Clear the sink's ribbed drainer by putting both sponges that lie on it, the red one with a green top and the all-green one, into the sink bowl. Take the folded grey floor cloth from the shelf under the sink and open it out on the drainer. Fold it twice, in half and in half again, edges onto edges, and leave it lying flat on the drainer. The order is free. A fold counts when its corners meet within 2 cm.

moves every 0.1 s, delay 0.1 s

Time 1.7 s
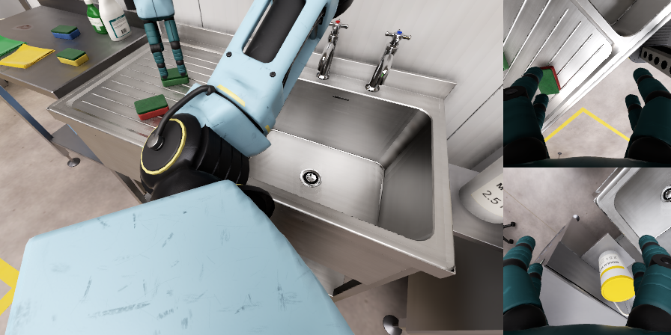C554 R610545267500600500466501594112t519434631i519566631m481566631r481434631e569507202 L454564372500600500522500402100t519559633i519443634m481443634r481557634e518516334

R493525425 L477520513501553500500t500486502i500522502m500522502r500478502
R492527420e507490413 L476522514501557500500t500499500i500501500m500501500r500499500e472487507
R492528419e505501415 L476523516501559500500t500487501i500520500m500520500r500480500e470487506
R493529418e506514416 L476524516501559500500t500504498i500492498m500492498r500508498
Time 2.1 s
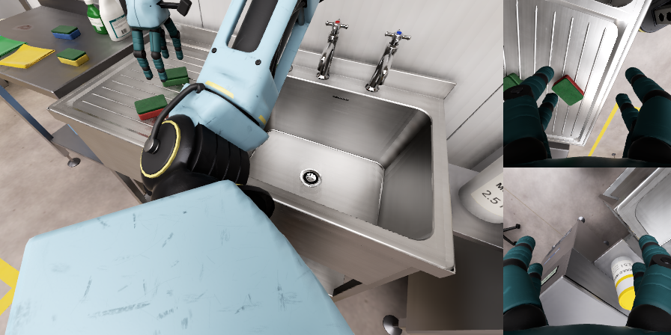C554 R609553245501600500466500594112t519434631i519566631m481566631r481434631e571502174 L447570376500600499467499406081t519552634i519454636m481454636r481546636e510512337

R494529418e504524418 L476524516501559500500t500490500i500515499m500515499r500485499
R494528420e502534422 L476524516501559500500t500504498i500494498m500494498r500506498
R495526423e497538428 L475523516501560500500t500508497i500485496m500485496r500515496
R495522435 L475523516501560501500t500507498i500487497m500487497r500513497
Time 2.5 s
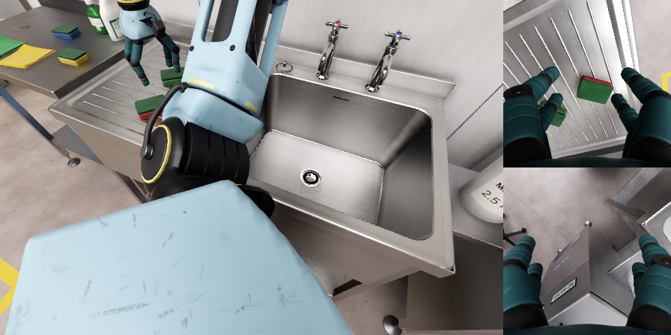C554 R607562220500600501466499594112t519434631i519566631m481566631r481434631e572510149 L440578382501600499417500444073t519548633i519459635m481459635r481541635e499510339

R496517450 L475523516501560501500t500505498i500489497m500489497r500511497
R497511468 L475524517501559500500
R499506483 L475524517501559500500t500500499i500498499m500498499r500502499
L475525517501559500500t500496501i500505501m500505501r500495501e467510510
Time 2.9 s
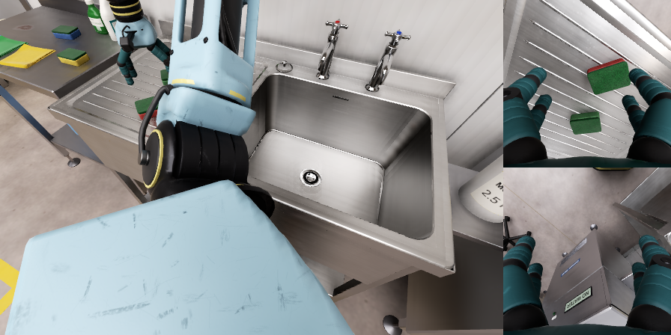C554 R607566209500600501465499594112t519434631i519566631m481566631r481434631e571515141 L432584389500600499400500505093t519555631i519445631m481445631r481555631e487509345

L476524517501560500500t500484501i500524501m500524501r500476501e473518513
L476523516501559500500t500492501i500510501m500510501r500490501e477522514
L477522515501557500500t500485500i500523499m500523499r500477499e480527515
L480519512501548500500t500508499i500489498m500489498r500511498e483523511
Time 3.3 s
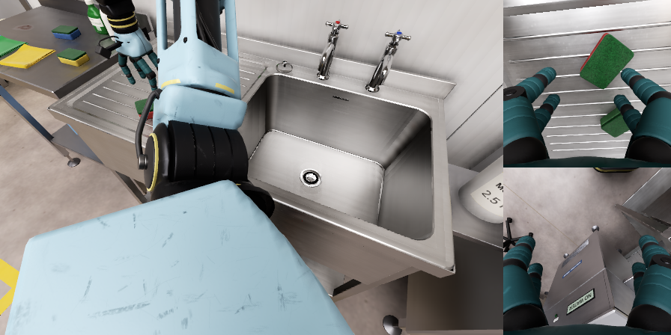C553 R609567206500600500465500594112t519434631i519566631m481566631r481434631e572516139 L427592394501600499423501564068t519544632i519460633m481460633r481540633e481516348

L484514509501537501500
L489509505502524501500
Li500492499m500492499r500508499
L497501500
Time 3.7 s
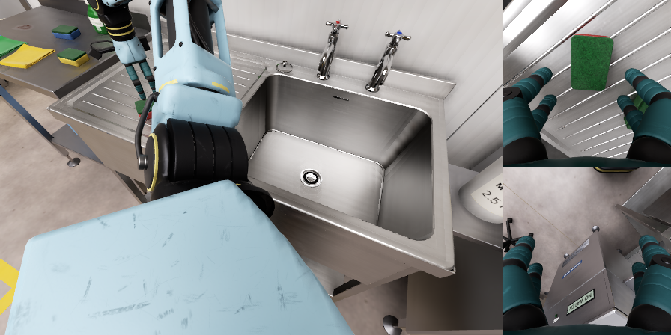C553 R609567206500600500465500594112t519434631i519566631m481566631r481434631e573516139 L422597397500600499454501589084t519551631i519450631m481450631r481550631e477521349

hold
L499499499500500500500
hold
hold
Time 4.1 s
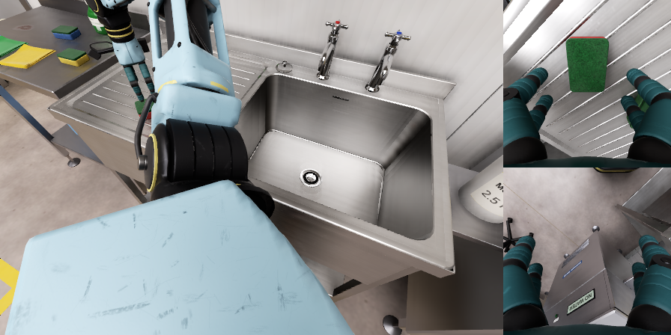C553 R609567207500600500465500594112t519434631i519566631m481566631r481434631e573516139 L422597397500600500456500590087t519552631i519448631m481448631r481552631e477521349

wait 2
R499500498
R499500497 L499499498
R499499496 L499499497
hold
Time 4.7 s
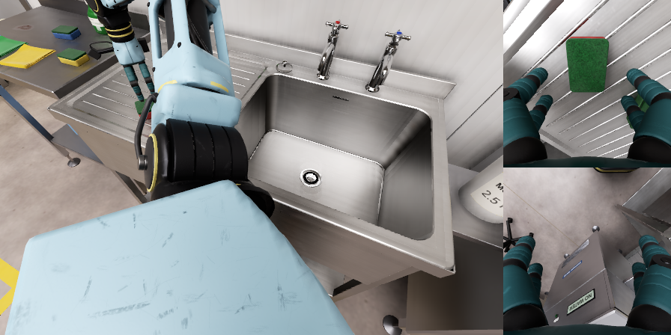C553 R609567206500600500466500594112t519434631i519566631m481566631r481434631e572516139 L422597397500600500456500590087t519552631i519448631m481448631r481552631e477521349

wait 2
R499500499
hold
Lt500498500i500502500m500502500r500498500
L499503499t500494501i500508501m500508501r500492501
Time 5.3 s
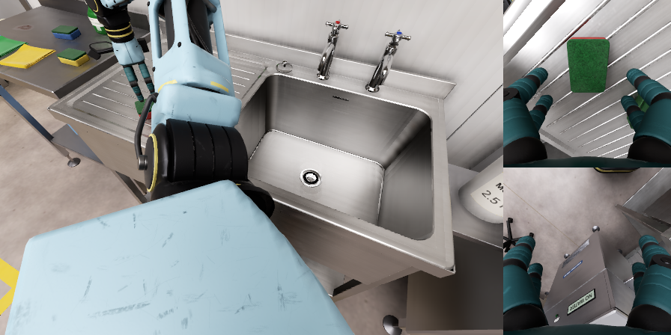C553 R609567206500600500466500594112t519434631i519566631m481566631r481434631e572516139 L422597397500600500456500590086t519551631i519448631m481448631r481552631e477520349

L499509499t500499500i500502500m500502500r500498500
L498519499i500499500m500499500r500501500
L498528498
L497534498501499500500
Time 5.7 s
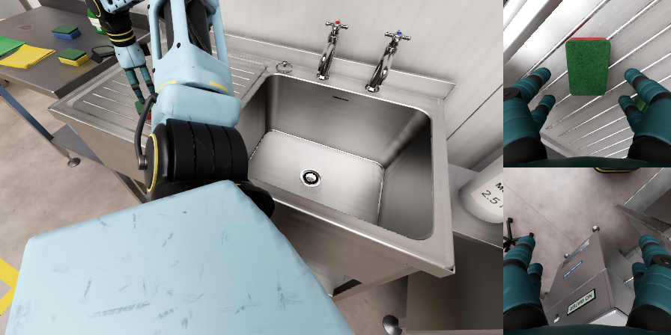C553 R609567206500600500466500594112t519434631i519566631m481566631r481434631e572516139 L421602397500600500456500590083t519550631i519450631m481450631r481550631e476522350

L498536498t500499500i500499500m500499500r500501500
L498534498t500496500i500506500m500506500r500494500
L499530499i500504500m500504500r500496500
L499522499500500500500t500496500i500505500m500505500r500495500
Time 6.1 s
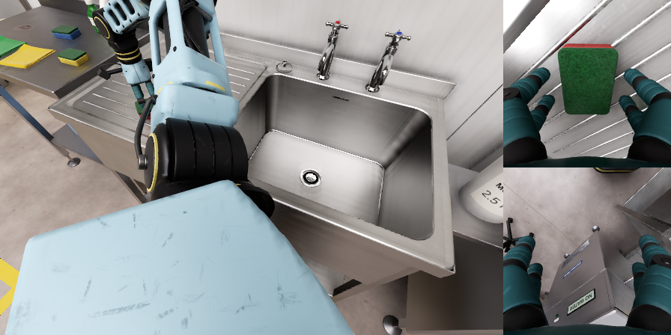C553 R609567206500600500466500594112t519434631i519566631m481566631r481434631e572516139 L421613397500600500455500589078t519547631i519453631m481453631r481547631e474527352

L500515499t500499500i500501500m500501500r500499500
L499508498
hold
hold
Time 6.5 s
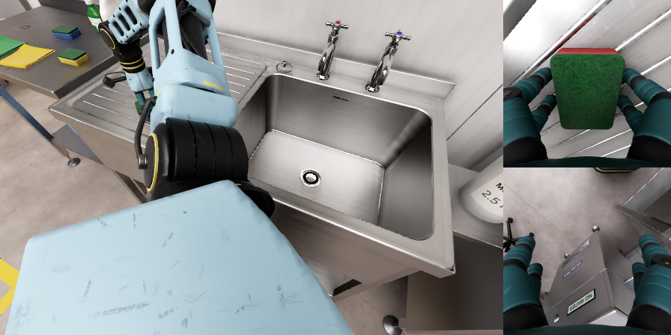C553 R609567206500600500466500594112t519434631i519566631m481566631r481434631e572516139 L421617397500600500455500589075t519546631i519454631m481454631r481546631e473529352

hold
Lt500499500
Lt500488500i500511500m500511500r500489500
hold
Lt500488500i500511500m500511500r500489500
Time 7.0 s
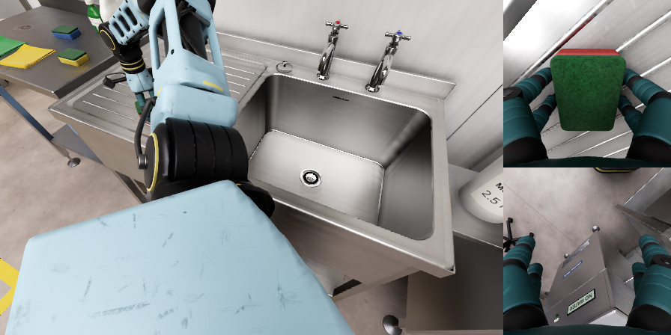C553 R609567206500600500466500594112t519434631i519566631m481566631r481434631e572516139 L421617397500600500455500589060t519538631i519461632m481461632r481539632e473529352

Lt500495500i500510500m500510500r500495500
Lt500495500i500505500m500505500r500495500
Lt500495500i500505500m500505500
Li500505499m500505499
Lr500495499
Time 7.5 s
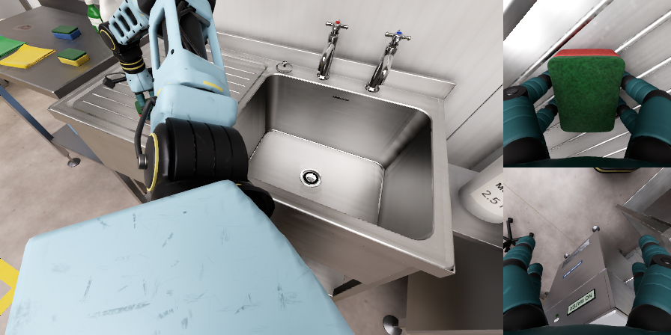C553 R609567206500600500466500594112t519434631i519566631m481566631r481434631e572516139 L421617397500600500455500589051t519533631i519465632m481465632r481536632e473529352

hold
Li500505500r500495500
Lm500504500r500495500
Lt500496499i500504499m500505499
Lt500493498i500510498m500510498r500490498
Lt500489498i500515497m500515497r500485497
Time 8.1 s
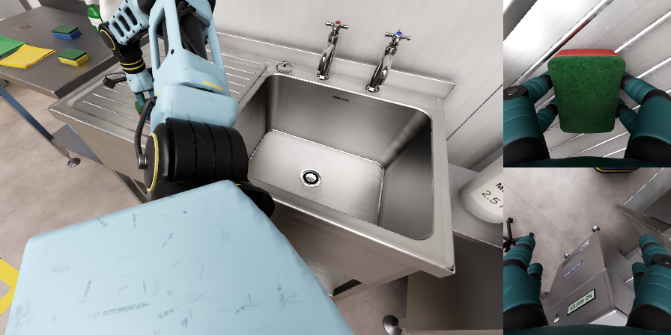C553 R609567206500600500466500594112t519434631i519566631m481566631r481434631e572516139 L421617397500600500455500589049t519531631i519466631m481467631r481534632e473529352

L503495497i500515497m500515497
L508487496t500491499i500514498m500514498r500487498
L519473492i500511498m500511498
L532458488t500494499i500507499m500507499r500493499
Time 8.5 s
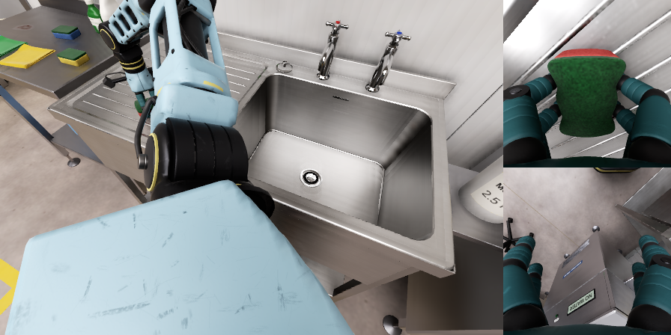C553 R609567206500600500466500594112t519434631i519566631m481566631r481434631e572516139 L422615396500600500455500589035t519526630i519474630m481474630r481527630e476526351

L549454481500504500500t500496500i500504500m500505500r500495500
L565460475500509499500t500497500i500503500m500503500r500497500
L577473471499515499500t500498500i500503500m500503500r500497500
L583486468499518499500i500503500m500503500r500497500
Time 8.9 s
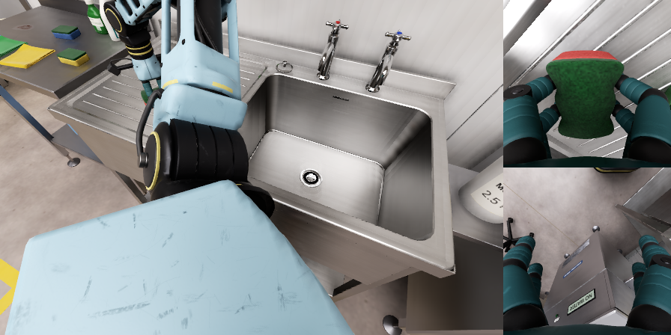C553 R609567206500600500466500594112t519434631i519566631m481566631r481434631e572516139 L437602391500600501460499591037t519526631i519472631m481473631r481528631e491511344

L586494467499520500500i500503500r500497500
L587498467499521499500i500503499m500503499r500497499
L587499466499521499500t500498499r500497499
L587499466498521499500i500504499m500504499e542481453
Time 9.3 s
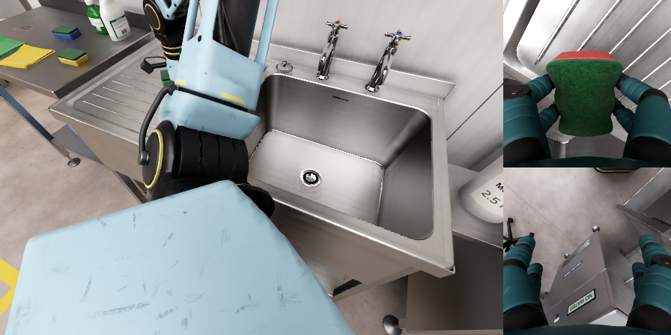C554 R607567207500600500465500594112t519434631i519566631m481566631r481434631e571516140 L462600383500600501479499598041t519527631i519469632m481470631r481530632e505501332

L587499466499521499500
L587500466499521500500t500497500
L587500466499521499500
L586500467499521499500m500504500
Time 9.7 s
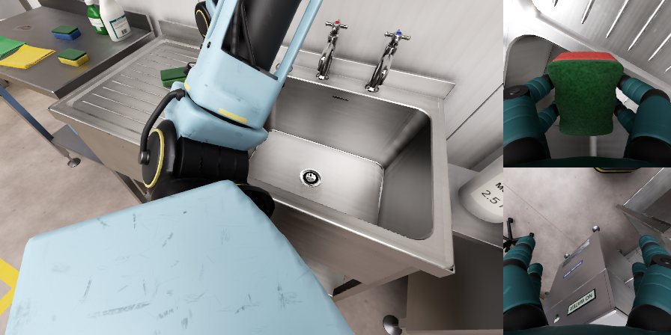C554 R607567207500600500465500594112t519434631i519566631m481566631r481434631e571516140 L489600373499600501501499600043t519528631i519469631m481470631r481531631e518497317

L584508468499521499500r500496500
L580520469499521499500i500504500
L568540473499517499500
L551561480
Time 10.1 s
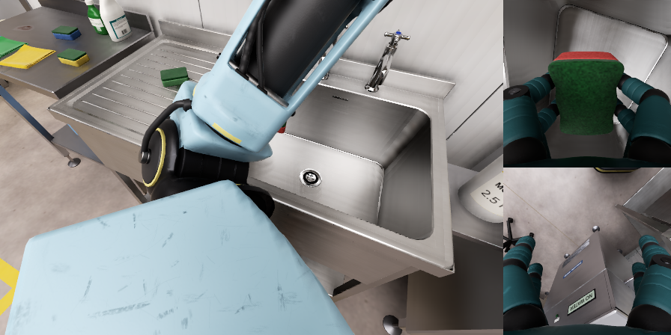C554 R607567207500600500465500594112t519434631i519566631m481566631r481434631e571516140 L515603364499600501524499597044t519528631i519468632m481469632r481532632e527499306

L533577487i500505499
L520586492
L512590495
L509591496e521565540
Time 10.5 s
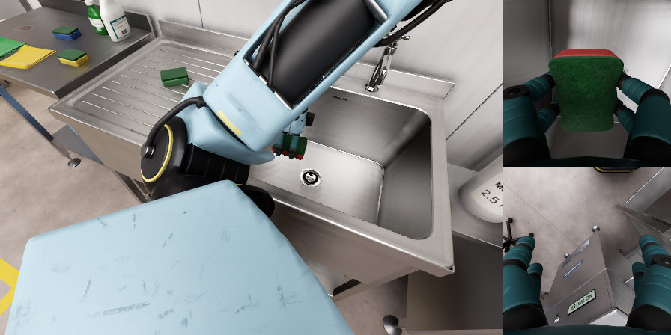C554 R607567208500600500465500594112t519434631i519566631m481566631r481434631e570516140 L526626360499600500530501595044t519528631i519468632m481468632r481532632e533511318

L507591496e534583518
L507591496e539597499
L507592496e532600489
Re501500501 L507592496e519601487
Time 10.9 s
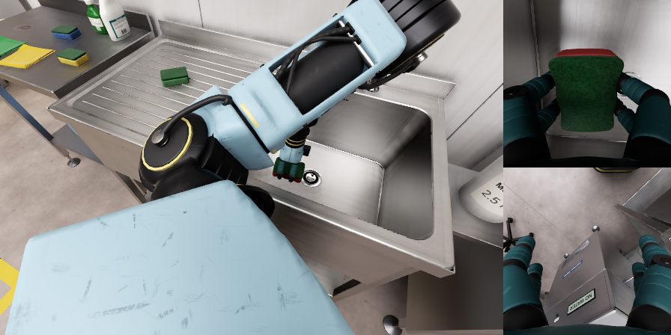C553 R605566205500600500467500594112t519434631i519566631m481566631r481434631e567516138 L529654357499600499531501595044t519528631i519468631m481468632r481532632e543538320

L505582497e508590485
L503565497e501573485
L502545497e498552486
L501529498e497535490
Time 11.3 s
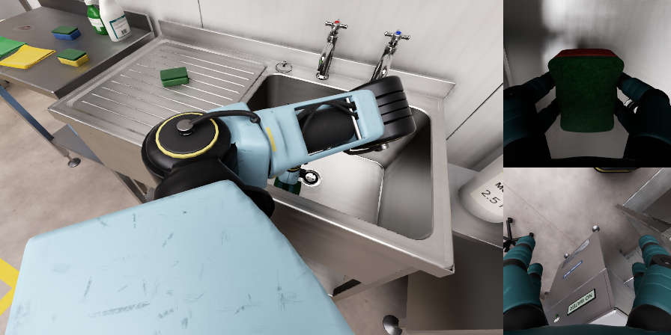C553 R604566205500600500466500594112t519434631i519566631m481566631r481434631e567516138 L530679357499600499531501595044t519528631i519468631m481468632r481532632e544563315

L501517499e498520492
hold
hold
L499501500
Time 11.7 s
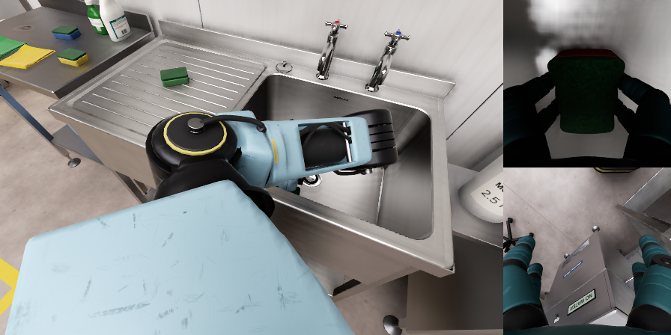C554 R607566207500600500465500594112t519434631i519566631m481566631r481434631e570516140 L531685358500600500530500595044t519528631i519468631m481468632r481532632e545568315

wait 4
L499500500
L499500501
hold
hold
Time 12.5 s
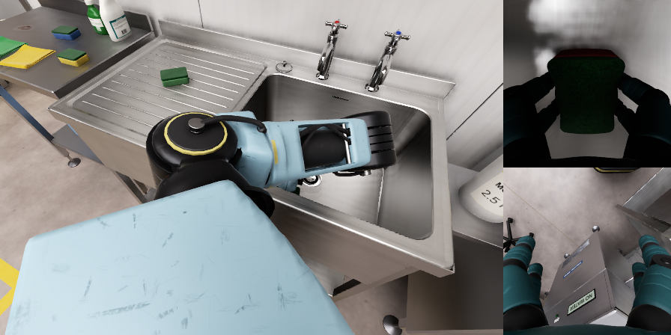C554 R607566207500600500465500594112t519434631i519566631m481566631r481434631e570516140 L531685358500600500530500595044t519528631i519468631m481468632r481532632e545568315

hold
Lr500496499
Lt500503500i500499500m500499500r500501500
Lt500513500i500490500m500490500r500510500
Lt500518500i500485500m500485500r500515500
Lt500515499i500487499m500486499r500514499
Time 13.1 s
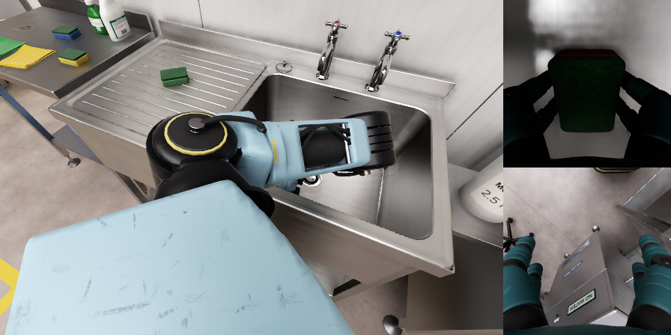C554 R607566207500600500465500594112t519434631i519566631m481566631r481434631e570516140 L531685358500600500530500595064t519540632i519460632m481460632r481540632e545568315

Lm500491499r500509499
Lt500503499m500496499r500503499
Li500499500
L499498500
L498490500e504497492
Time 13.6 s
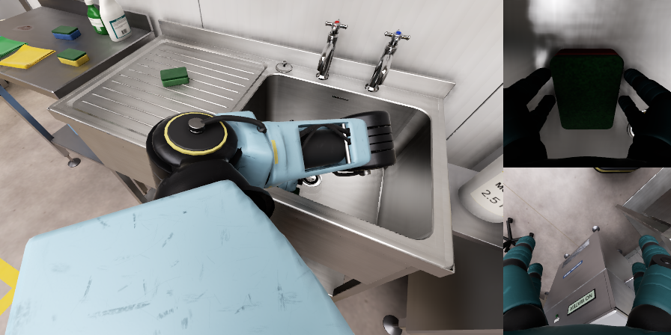C554 R607566207500600500465500594112t519434631i519566631m481566631r481434631e570516140 L531685358500600500530500595080t519548631i519452631m481452631r481548631e545568315

L498478500e508494484
L496458501e513484474
L496438503e514471476
L495423505e514455477
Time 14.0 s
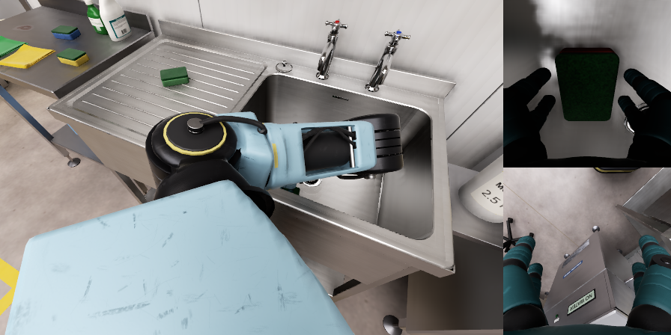C553 R604566205500600500467500594112t519434631i519566631m481566631r481434631e567516138 L530677357500600500531500595080t519548631i519452631m481452631r481548631e547564308

L494414505e511444483
L493410505e506437485
L493409505e501437486
L493409505e498442482
